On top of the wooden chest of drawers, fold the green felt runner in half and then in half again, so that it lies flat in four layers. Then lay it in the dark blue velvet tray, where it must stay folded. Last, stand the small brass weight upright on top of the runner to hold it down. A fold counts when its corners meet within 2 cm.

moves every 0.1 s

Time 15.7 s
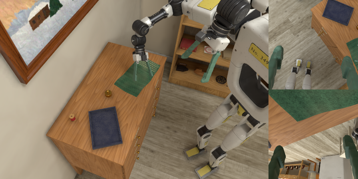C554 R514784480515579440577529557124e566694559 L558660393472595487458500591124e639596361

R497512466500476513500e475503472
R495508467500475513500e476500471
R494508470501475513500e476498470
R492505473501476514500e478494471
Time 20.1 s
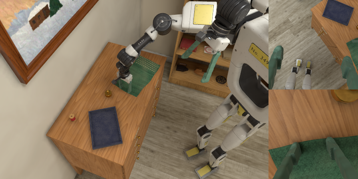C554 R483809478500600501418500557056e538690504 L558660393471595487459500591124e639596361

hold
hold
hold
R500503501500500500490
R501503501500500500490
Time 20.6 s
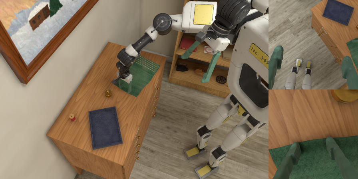C554 R483809478500600500418500557055e538690504 L558660393472595487459500591124e639596361

R501503502500500500490
R501503502500500500490
R501503502500500500490
R501504502500499500490
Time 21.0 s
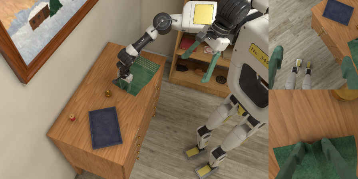C554 R484809478500600500418500557034e539690505 L558660393472595487459500591124e639596361

R501504502500499500490
R501504502500500500490
R501505502500500500490
R501505502500500500490
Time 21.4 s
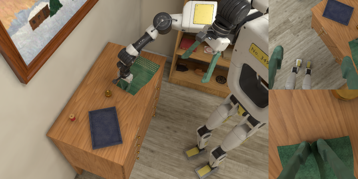C554 R484809479500600500417500556015e539690506 L558660393471595487459500591124e639596361

R501505501500500500491
R500504500500500500493
R500504501
R500503501501500500495
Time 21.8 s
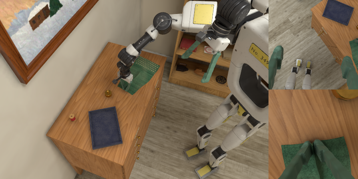C554 R484810479500600500417500556003e539690506 L558660393471595487459500591124e639596361

hold
R501503501
hold
hold
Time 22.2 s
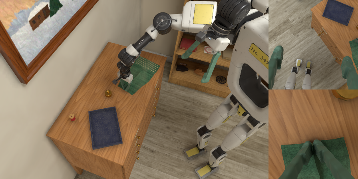C554 R484810479499600501417499556002e539690506 L558660393471595487459500591124e639596361

R502490504497502502500 L498497486504501500500e509494481
R504476506494503504500 L498493472507502500500e514492463
R506462508492505506500 L500491462510503500500e513496451
R508456508491506506500 L500493458511503500500e511501445
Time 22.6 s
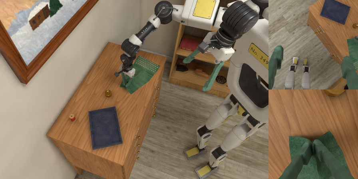C554 R486798482492599492421499561002e541683522 L558657381471596499462490592124e643594348

R508455510490506507500 L500495456511503501500
R507456513490506508500 L500497457511503501500
R509460517490508509500e534485557 L502501459510503501500
R509460520490510512500 L504502461509502502500
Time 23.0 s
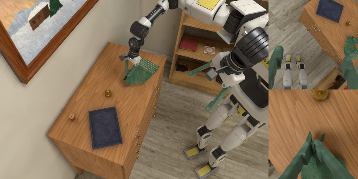C554 R489779488477595479429498570002e554674547 L559656362469594515466474591124e649598323

R512462523490511514500 L506504462509502502500e519515454
R512462525490512515500 L507504464509502502500
R513464527490513515500 L507505467508501502500
R512463529490513515500 L506505471506501502500
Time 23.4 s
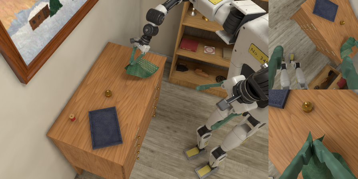C554 R495762499451583472444495583002e577676571 L562658347466590528470462587124e657606304

R513462530490513516500 L504505479504501501500
R513461531489514517500
R512461533489515517500 L499501499
R511462535490515517500e568519516 L498500502500500500500
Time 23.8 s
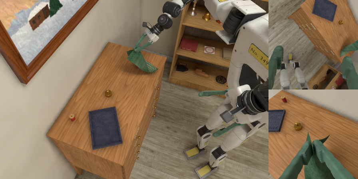C554 R500744513427563474465497593002e607681585 L563659343466589531471459586124e660609299

R510465535493516517500
R509466534497519516500 L500501499
R508469535499521515500e537514501
R506469535500521515500e531520498 L498501498
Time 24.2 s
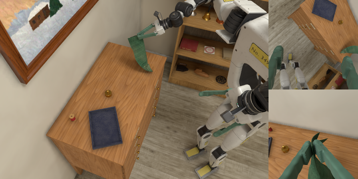C554 R505729529410543495493498600002e629689588 L563659343466589531471459586124e660609299

R505471537499521515500e527526495
R506475540499521514500e527535493
R509482542497518512500
R512488546493513508500
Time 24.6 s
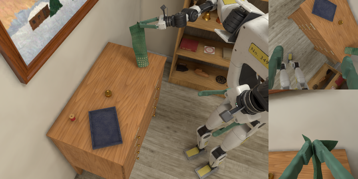C554 R508719546406526520521504598002e641701585 L563659343466589531471459586124e660609299

R513494550490509505500
R513498552489507504500e538493495 L500500500
R513500553488507504500e534498492
R512502553488507503500e529497493
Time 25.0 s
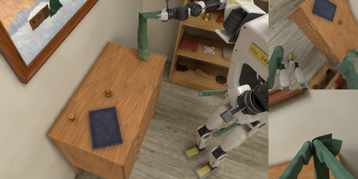C554 R514718569407525526531522592002e657700582 L563659343466589531471459586124e660609299

R512502552488507503500e523490495
R512502549489507503500e518479499
R511501543491507503500e513472501
R509499532493504502500e509481500
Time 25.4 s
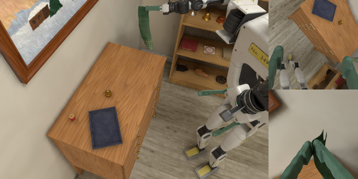C554 R519719590408526531539537584002e665692582 L563659343466589531471459586124e660609299

R506500522495503502500
R501500510
hold
hold
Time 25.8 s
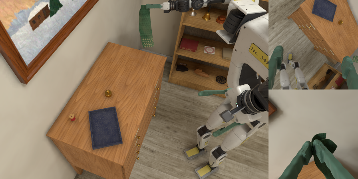C554 R520719594409525532540541582002e667691581 L563659343466589531471459586124e660609299

hold
R500500499
hold
L500500500
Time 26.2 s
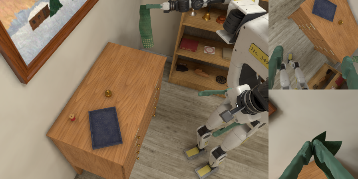C554 R520719593409525532540541582002e667691581 L563659343466589531471459586124e660609299

Re498488503
Re496477505
Re495475505
Re494476504
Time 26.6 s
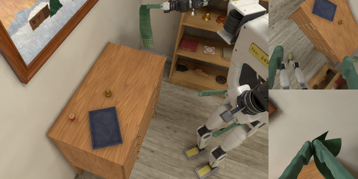C554 R520719593409525532540541582002e666683583 L563659343466589531471459586124e660609299

R499500501500500500500e494477503
Re493478503
Re491477503
Re491478503
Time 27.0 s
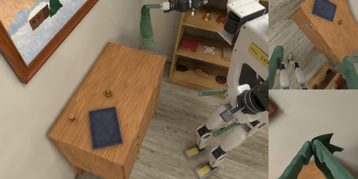C554 R520719594409526532540541582002e662672584 L563659343466589531471459586124e660609299

Re489478502
Re489478501
Re489479501
Re488480501
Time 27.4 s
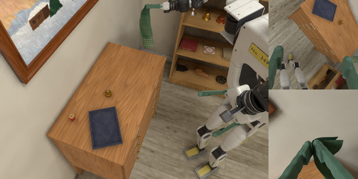C554 R520719593409526532540541582002e658663585 L563659343466589531471459586124e660609299

Re488480500
Re487481499
Re486482499
Re486483500
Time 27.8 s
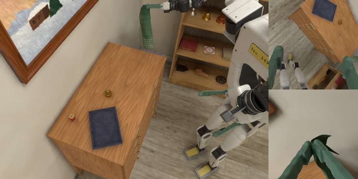C554 R520719593408525531539541582002e652654584 L563659343466589531471459586124e660609299

Re485483499
Re484482498
Re484483497
Re485485497
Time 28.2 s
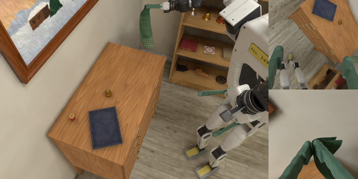C554 R520719593409526532540541582002e645646584 L563659343466589531471459586124e660609299

Re484486497
Re484486497
Re483487497
Re482487497
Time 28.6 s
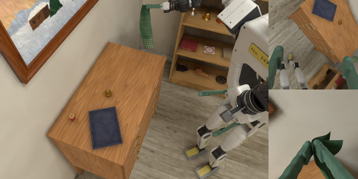C554 R520719593409526532540541582002e638640582 L563659343466589531471459586124e660609299

Re482488496
Re483489495
R499505499501500500500e479494497
R500517499503499499500e476507503
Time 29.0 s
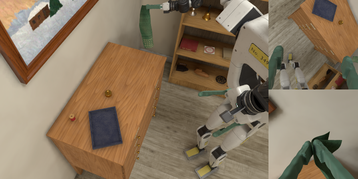C554 R520720593409526532540539583002e629635580 L563659343466589531471459586124e660609299

R500532500505499498500
R499544500507498498500
R498551500509498498500
R499554499510498497500
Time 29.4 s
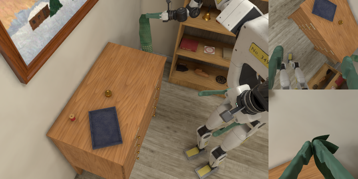C554 R520740593408525531538528588002e618650584 L563659343466589531471459586124e660609299

R497553496510498496500
R494549488511497495500
R491542479512496494500
R486530467513495492500
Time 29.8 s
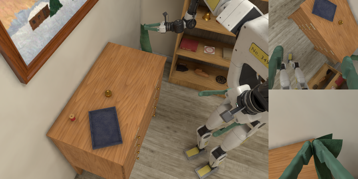C554 R517760586409527530534509594002e602669584 L563659343466589531471459586124e660609299

R483520459515494490500
R481514456515493489500
R481512455514493488500
R481512455513492488500
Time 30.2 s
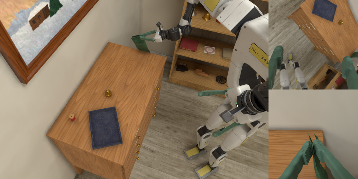C554 R509766567411535529524483596002e597676582 L563659343466589531471459586124e660609299

R481513457513492487500
R480513456512491485500
R481513458511492485500
R484510463510493487500
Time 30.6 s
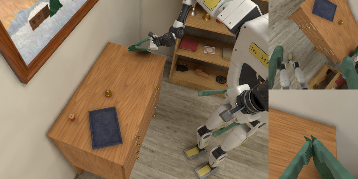C554 R500772548416547526507461592002e592679579 L563659343466589531471459586124e660609299

R486509468509494489500
R488508471508494490500
R489507475507494490500
R490507477507495490500
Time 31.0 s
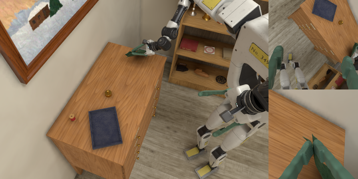C554 R495775535421556526493450586002e587682576 L563659343466589531471459586124e660609299

R491507478507496490500
R491507479507496491500e475507484
R490506480508495490500e472507481
R489505479509494490500e471511477
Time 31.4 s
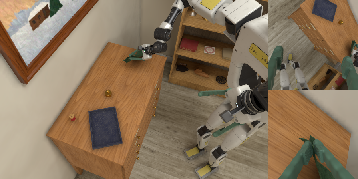C554 R491777526427563526479442579002e577686570 L563659343466589531471459586124e660609299

R490506480509495489500
R490509476510495488500
R487509472512494486500e458512457
R487511469513493486500e456508450
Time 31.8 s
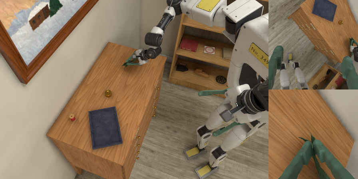C554 R486781515436570530461436567002e563691557 L563659343466589531471459586124e660609299

R488512468513493486500
R492516468512494488500
R495519468510495490500
R498521470508495491500
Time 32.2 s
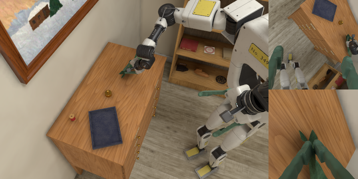C554 R483788501445575537445434552002e549696535 L563659343466589531471459586124e660609299

R501521474506496492500e484508460
R505520477504497495500e487501465
R509517480502498498500e490499472
R512517484e493500478
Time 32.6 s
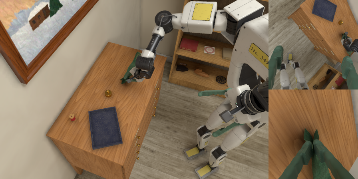C554 R486796491448576539439435546002e543697520 L563659343466589531471459586124e660609299

R513518486e494502480
R512516486e496503480
R513517486500500499500e497506481
R513516485e497505481
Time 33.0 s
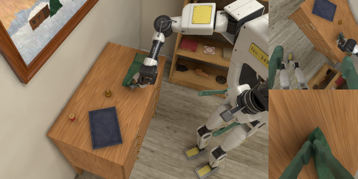C554 R491804485449576539439435546002e542699511 L563659343466589531471459586124e660609299

R513517487e497505481
R509512489
R505506495
hold
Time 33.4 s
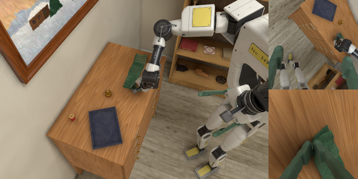C554 R495808481449576539439435546002e541701505 L563659343466589531471459586124e660609299

hold
R500501500
hold
hold
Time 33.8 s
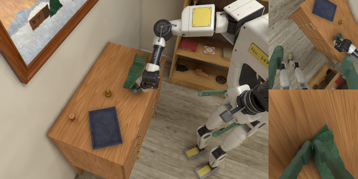C554 R495808481449576539439436546002e541701505 L563659343466589531471459586124e660609299

hold
hold
hold
hold
hold
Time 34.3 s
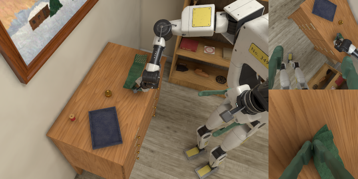C554 R495808481449576539439435546002e541701505 L563659343466589531471459586124e660609299

hold
hold
hold
hold
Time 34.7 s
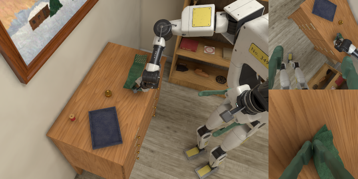C554 R495808481449576539439436546002e541701505 L563659343466589531471459586124e660609299

hold
hold
hold
hold
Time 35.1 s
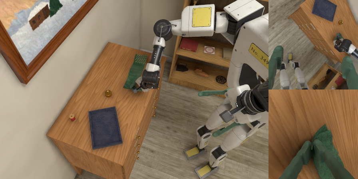C554 R495808481449576539439436546002e541701505 L563659343466589531471459586124e660609299

hold
hold
hold
hold
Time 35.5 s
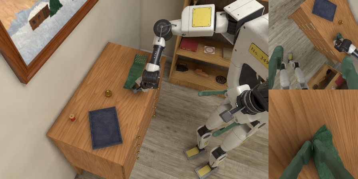C554 R495808481449577539439436546002e541701505 L563659343466589531471459586124e660609299

hold
hold
hold
hold
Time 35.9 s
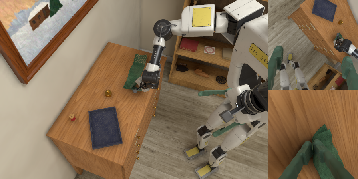C554 R495808481449577539439436546002e541701505 L563659343466589531471459586124e660609299

hold
hold
hold
hold
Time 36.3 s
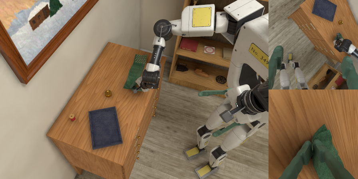C554 R495808481449576539439435546002e541701505 L563659343466589531471459586124e660609299

hold
hold
R500500500
hold
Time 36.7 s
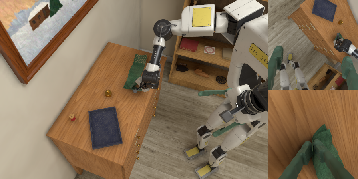C554 R495808481449576539439436546002e541701505 L563659343466589531471459586124e660609299

hold
hold
hold
hold
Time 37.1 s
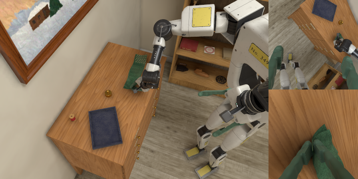C554 R495808481449576539439436546002e541701505 L563659343466589531471459586124e660609299

hold
R498488505494506505500
R495475510487512509500e500481526
R494468515484515511500e501472532
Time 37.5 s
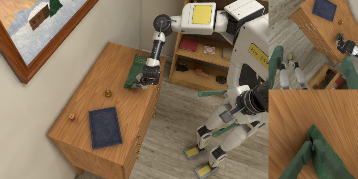C554 R493800484446577535450438560002e541697511 L563659343466589531471459586124e660609299

R496467518484516512500e505477534
R497469520483516513500e509483539
R498473524483516512500
R500476529483516512500
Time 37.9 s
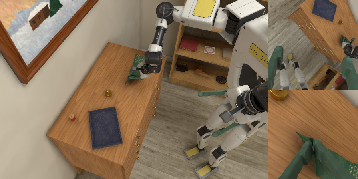C554 R492787494440575529479450584002e545689528 L563659343466589531471459586124e660609299

R502478533483516513500
R505481535483516513500
R506482536483516512500
R505484536483516512500
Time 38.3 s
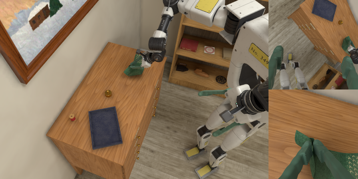C554 R494779509433570526509474596002e556685550 L563659343466589531471459586124e660609299

R505488537484515512500
R507493540487512510500
R508497541490509508500
R508499536491507506500
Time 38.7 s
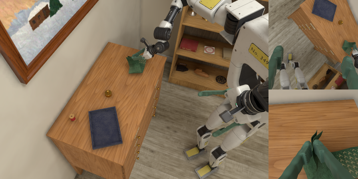C554 R497776527429565526530494595002e574683568 L563659343466589531471459586124e660609299

R506500528493505505500
R504501515
hold
hold
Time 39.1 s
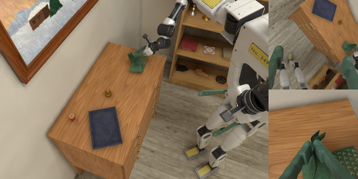C554 R498776533428564525533499595002e583681574 L563659343466589531471459586124e660609299

R499501500500500500500
hold
hold
R501500500
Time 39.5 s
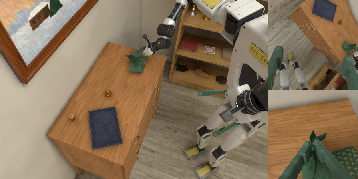C554 R498776533428564525532500595002e583681574 L563659343466589531471459586124e660609299

hold
hold
hold
hold
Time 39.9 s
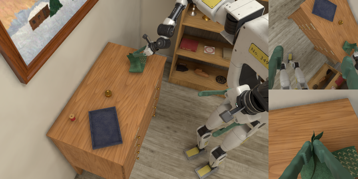C554 R498776532428564525532500595002e583681574 L563659343466589531471459586124e660609299

hold
hold
hold
hold
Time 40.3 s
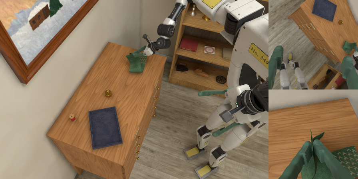C554 R498776532428564525532500595002e583681574 L563659343466589531471459586124e660609299

hold
hold
hold
hold
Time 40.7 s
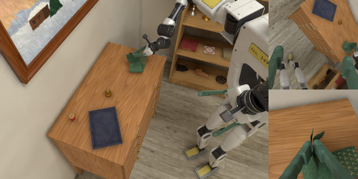C554 R498776532428564525532500595002e583681574 L563659343466589531471459586124e660609299

hold
hold
hold
hold
